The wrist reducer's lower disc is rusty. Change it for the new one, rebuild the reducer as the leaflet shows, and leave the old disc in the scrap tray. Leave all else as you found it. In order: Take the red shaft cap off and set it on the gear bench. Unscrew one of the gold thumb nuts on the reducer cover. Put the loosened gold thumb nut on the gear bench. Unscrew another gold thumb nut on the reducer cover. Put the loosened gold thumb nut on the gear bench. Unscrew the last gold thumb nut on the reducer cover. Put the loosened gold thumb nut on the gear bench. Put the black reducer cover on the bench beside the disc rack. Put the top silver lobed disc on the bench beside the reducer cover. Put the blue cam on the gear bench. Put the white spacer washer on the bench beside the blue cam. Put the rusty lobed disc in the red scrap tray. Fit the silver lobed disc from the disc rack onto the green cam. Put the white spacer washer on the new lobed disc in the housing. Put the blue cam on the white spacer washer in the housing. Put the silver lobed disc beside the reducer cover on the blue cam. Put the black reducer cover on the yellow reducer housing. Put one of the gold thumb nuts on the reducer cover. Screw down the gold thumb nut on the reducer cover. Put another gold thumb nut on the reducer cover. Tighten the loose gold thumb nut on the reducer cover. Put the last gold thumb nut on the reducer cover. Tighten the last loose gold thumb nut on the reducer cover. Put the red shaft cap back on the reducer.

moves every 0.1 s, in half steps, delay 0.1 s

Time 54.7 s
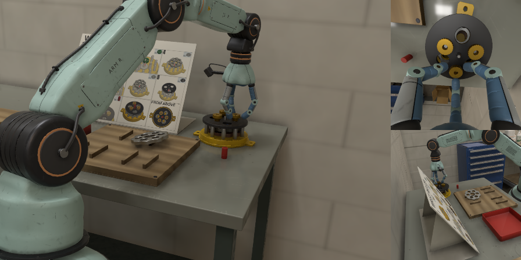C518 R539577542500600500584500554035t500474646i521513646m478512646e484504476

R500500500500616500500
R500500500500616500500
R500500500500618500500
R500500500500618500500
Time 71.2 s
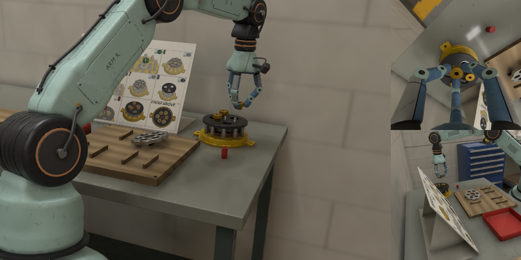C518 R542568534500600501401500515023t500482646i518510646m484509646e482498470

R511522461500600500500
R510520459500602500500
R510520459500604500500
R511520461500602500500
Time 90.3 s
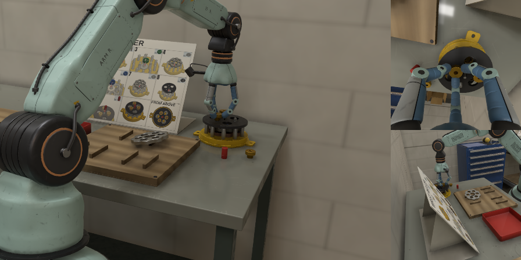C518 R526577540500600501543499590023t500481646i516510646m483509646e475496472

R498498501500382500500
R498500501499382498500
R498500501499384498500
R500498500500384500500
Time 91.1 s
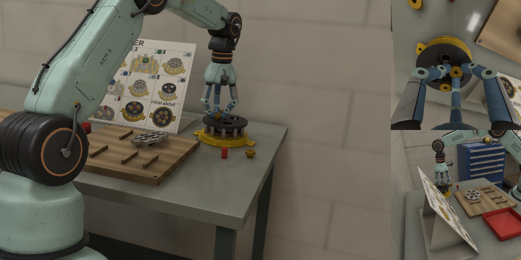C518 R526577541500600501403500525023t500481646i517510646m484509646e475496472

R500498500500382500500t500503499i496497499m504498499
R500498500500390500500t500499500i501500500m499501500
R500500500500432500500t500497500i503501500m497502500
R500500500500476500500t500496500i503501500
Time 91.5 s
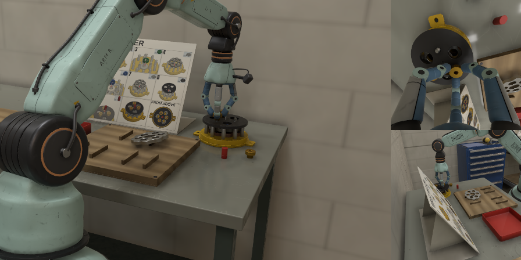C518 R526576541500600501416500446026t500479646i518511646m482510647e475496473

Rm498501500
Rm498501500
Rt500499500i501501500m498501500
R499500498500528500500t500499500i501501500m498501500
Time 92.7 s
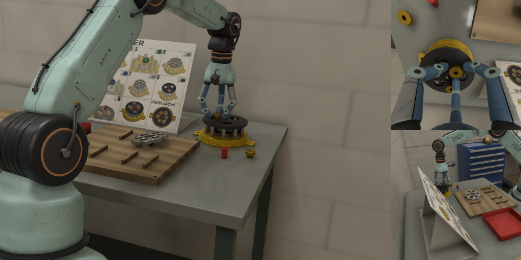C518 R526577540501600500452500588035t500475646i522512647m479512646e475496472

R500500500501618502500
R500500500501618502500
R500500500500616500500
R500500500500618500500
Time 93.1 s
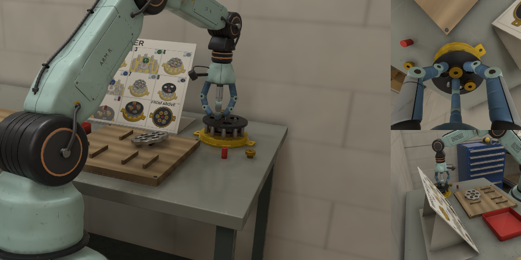C518 R526577540500600500538500593035t500475646i522512647m479512646e475496473

R500500500500616500500
R500500500500618500500
R500500500500616500500
R500500500500616500500
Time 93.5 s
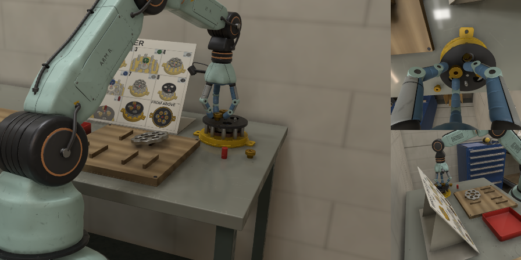C518 R526577540500600500595500530035t500475646i522512647m479512646e475496473

R500500500500618500500
R500500500500618500500
R500500500502614499500
R500500500502616499500
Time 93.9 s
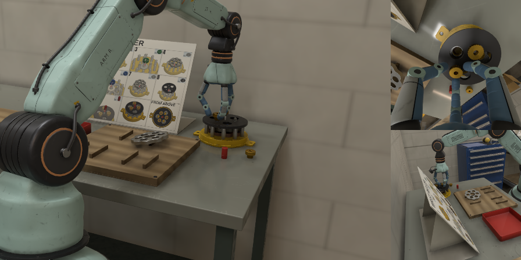C518 R526577541500600500589500455035t500475646i522512647m479512646e475496473

R500500500500618500500
R500500500500618500500t500504500i496498500m504498500
R500500500500618500500
R500500500500616500500t500504500i496498500m504498500
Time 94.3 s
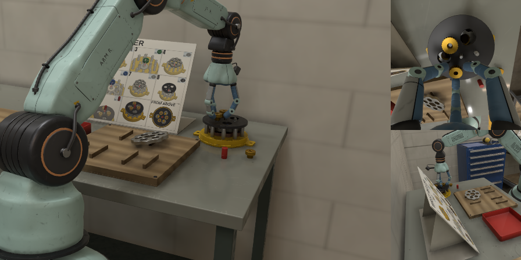C518 R526577540500600501521501402029t500478646i520511647m481511646e475496472

R500502500500618500500t500504500i496498500m504498500
R500500500500566500500t500501499i498499499m502499499
R500500500500472500500t500506497i492496496m508495496
R500500500500406500500t500510495i486492492m513491492
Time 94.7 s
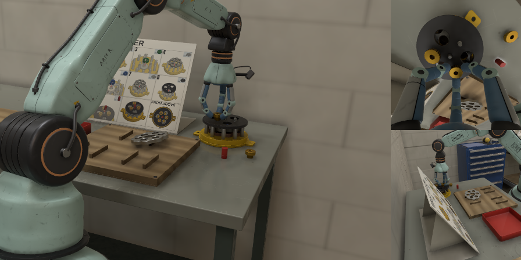C518 R526577540500600500492500400024t500480646i517510646m483510646e475496473

R500500500500386500500t500512495i485491492m515491492
R500498500500380500500m515492492
R500498500500382500500i487490493
R500498500500384500500
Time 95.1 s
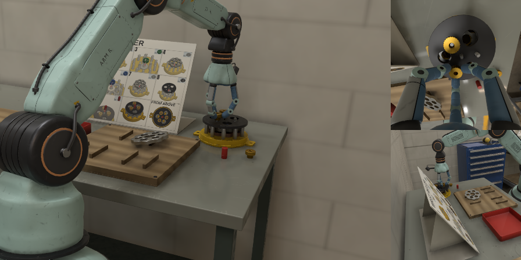C518 R526577540500600500565500424023t500481645i516510646m483509646e475496473

R500498500500384500500
R500498500500382500500
R500498500500382500500
R500498500500382500500
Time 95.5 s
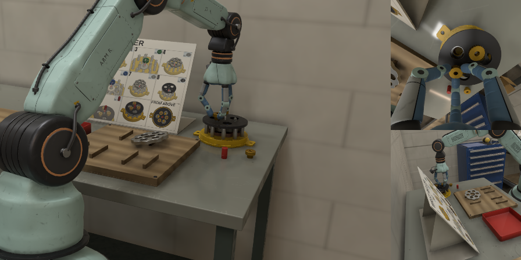C518 R526577540500600500599500513023t500481645i516510646m484509646e475496473

R498498501500382500500
R498498501500382500500
R500498500500382500500
R500498500500384500500i487489492m515493492
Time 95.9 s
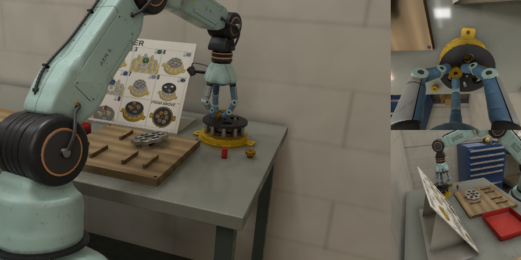C518 R526577540500600501562499578023t500481645i516510646m484509646e475496472

R500498500500382500500
R500498500500380500500
R500498500500382500500
R498498501500382500500
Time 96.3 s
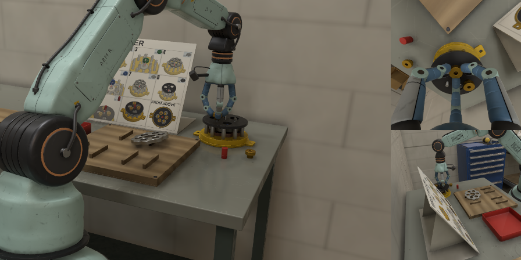C518 R526577541500600501478499598023t500481646i517509646m484510645e475496473

R499498498499382498500
R499498498499382498500
R500498500500384500500
R500498500500382500500
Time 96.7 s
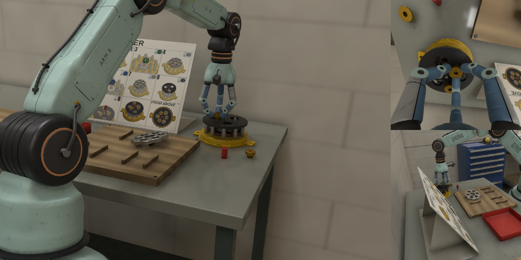C518 R526577541500600500406500535023t500481646i517509646m484510645e475496473

R500498500500384500500
R500498500500384500500t500505498i493495497m507496497
R500498500500382500500t500501500i499500500m500499500
R500498500500408500500t500498500i502501500m498501500
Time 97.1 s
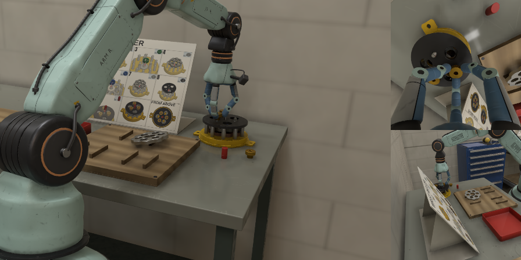C518 R526577541500600500408500460024t500480646i517510646m483510646e475496473

R500500500500454500500t500497500i503501500m498502500
hold
hold
Rt500499500i501501500m498501500
R500500500500526500500t500498500i502501500
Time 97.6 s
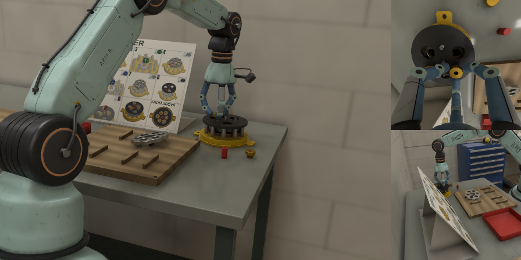C518 R526577541500600500418500442030t500477646i520511646m481512646e475496473

R500500500500574500500m498501500
R500500500500606500500m498501500
R500500500500616500500
R500500500500618500500
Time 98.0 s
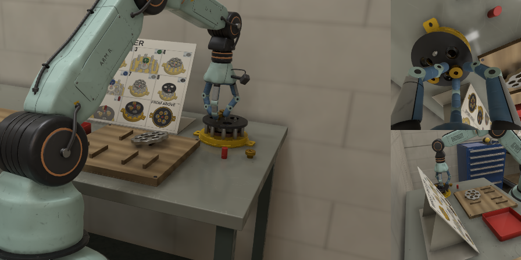C518 R526577541500600500400500496034t500475646i522512646m479513646e475496473

R500500500500618500500t500499501m499500501
R500500500500618500500
R500500500500618500500
R500500500500618500500
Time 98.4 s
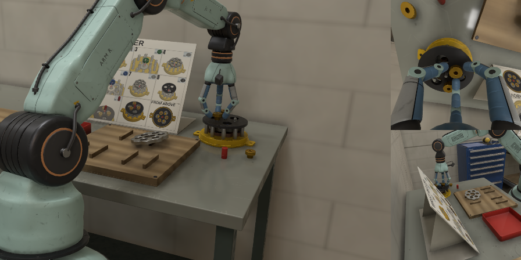C518 R526577541500600500443500582036t500474647i522512646m478513647e475496473

R500500500500616500500
R500500500500618500500
R500502500500618500500
R500502500500618500500
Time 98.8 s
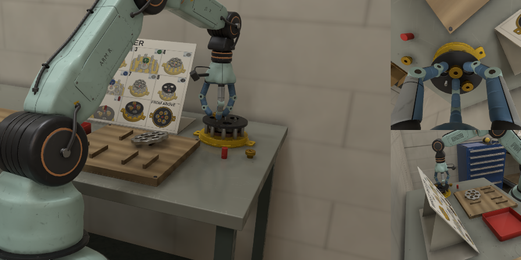C518 R526577540500600500517500599036t500474647i522512646m478513647e475496473

R500500500502618499500
R500500500502618499500
R500500500501616502500
R500500500501618502500
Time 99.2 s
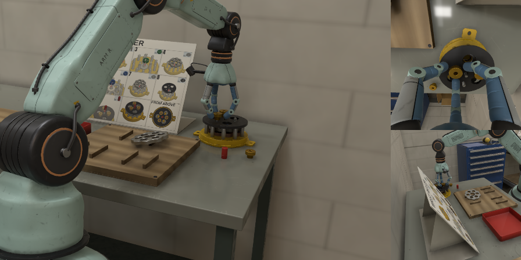C518 R526577540500600500587499550036t500474647i522512646m478513647e475496473

R500500500500616500500
R499500498500616500500
R500500500500618500500
R500500500500618500500
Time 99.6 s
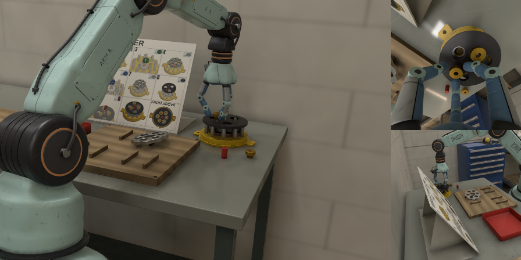C518 R526577540500600500594500465036t500474647i522512646m478513647e475496473

R500500500500618500500
R500500500500618500500t500506500i496498501m505497500
R500500500500618500500
R500500500500618500500t500506500i496498500m505497500
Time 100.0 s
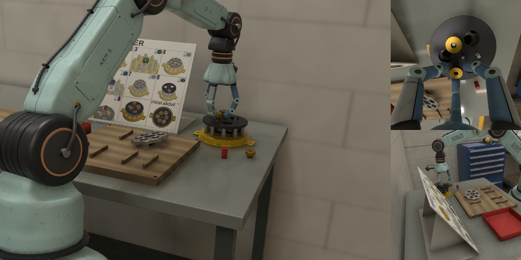C518 R526577540500600500521500402029t500479647i520511647m481511647e475496473

R500500500500618500500t500502499m502499499
R500500500500562500500t500505498i493496497m506496497
R500500500499470498500t500510495i487493493m512493493
R500500500499406498500t500513494i483491491m516490491
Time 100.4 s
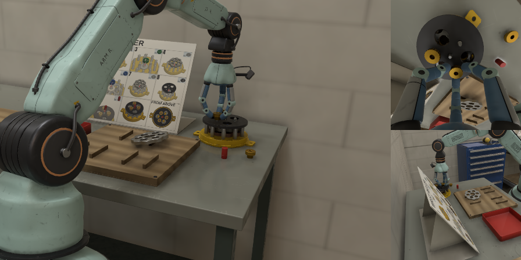C518 R526577540500600500483500401024t500480646i517510646m483509646e475496473

R500498500500384500500m516492492
R500498500500382500500
R500498500500384500500i486490492
R500498500500384500500m516493492
